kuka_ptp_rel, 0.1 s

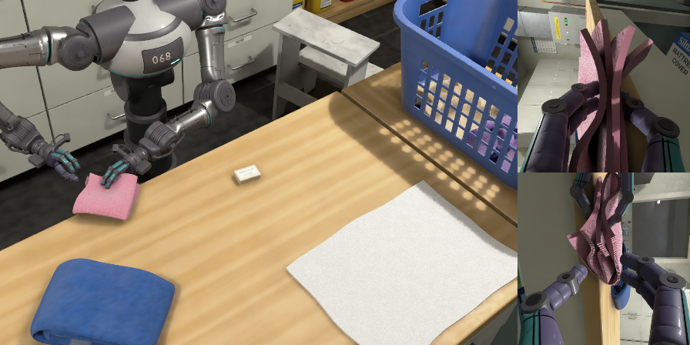R joints 16 110 84 134 -101 65 -22, 206 -300 22, 95 29 -14, 13 4 99, 25, tips 0 -19 96, 8 18 97, -8 18 96. L joints 34 -10 111 81 -142 -21 -9, 276 -254 13, 24 -96 -15, -4 15 -99, 9, tips 0 14 96, 8 -6 97, -8 -7 98. Torso joints 300. Camera 1234 -649 1076, -53 46 -71, 61 79 5

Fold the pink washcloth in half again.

R: PTP_REL {A1 0.12, A2 -0.63, A3 -0.08, A4 -0.37, A5 0.16, A6 -0.05, A7 -0.28}
R: GRIP(30.5)
R: SET_thumb({thumb_x 0.0, thumb_y -4.0, thumb_z 0.0})
R: SET_index({index_x 0.0, index_y 3.2, index_z 0.5})
R: SET_middle({middle_x 0.0, middle_y 4.3, middle_z 0.1})
L: GRIP(0.5)
